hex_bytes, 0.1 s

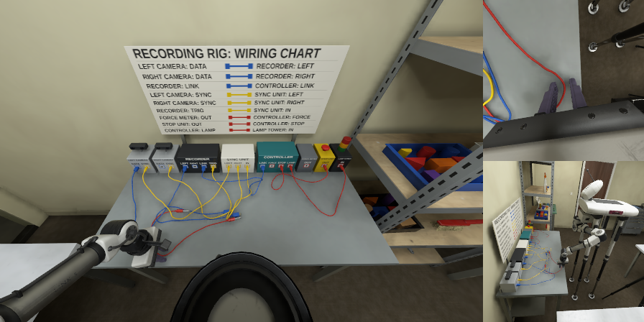R -286 660 167, 16 99 2, 13 0 -99, 24. Base. Head 0 46. Camera 673, 0 72 70, 100 0 0

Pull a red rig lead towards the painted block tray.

800800800800800800FFF800800800800800
